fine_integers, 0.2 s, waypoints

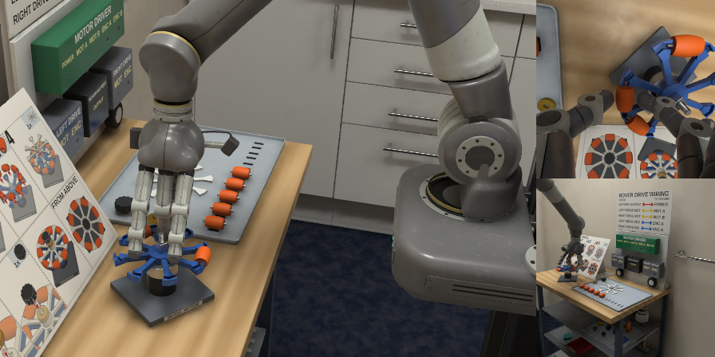R 519 85 897, -1 13 -99, -5 99 13, 27, tips 0 -26 176, 30 111 168, 0 24 178, -30 109 169. Camera 221 1160 1640, 12 -85 -51, -99 -16 5
51934,8526,89694,792,-31308,-2073,2723,0,-2637,17596,3034,11054,16813,0,2417,17805,-3034,10863,16948

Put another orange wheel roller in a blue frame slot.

51941,8532,90134,792,-31308,-2072,2756,0,-2610,17589,3034,12184,15924,0,2409,17798,-3034,12140,16007
